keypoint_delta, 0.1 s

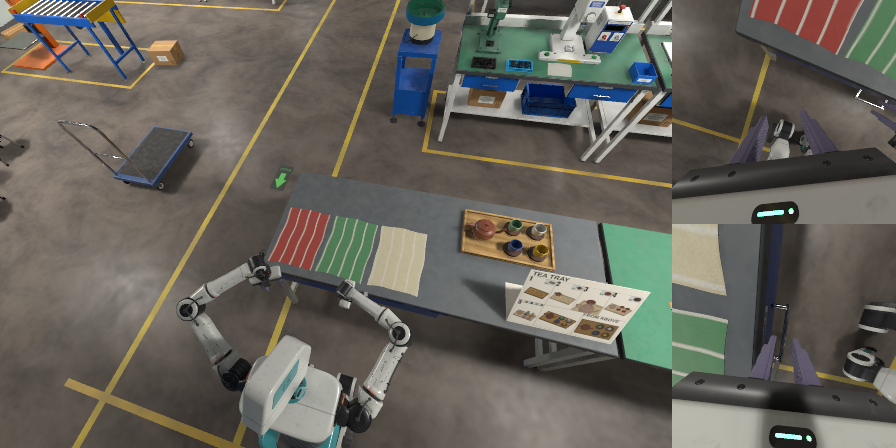R -53 1515 460, 4 99 13, -28 14 -95, 28. L -394 1317 467, 1 100 0, 97 0 23, 60. Base. Camera 2284, -7 85 52, 100 8 0

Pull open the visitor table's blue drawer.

R500502500500500500500500500 L500500500 B500500500
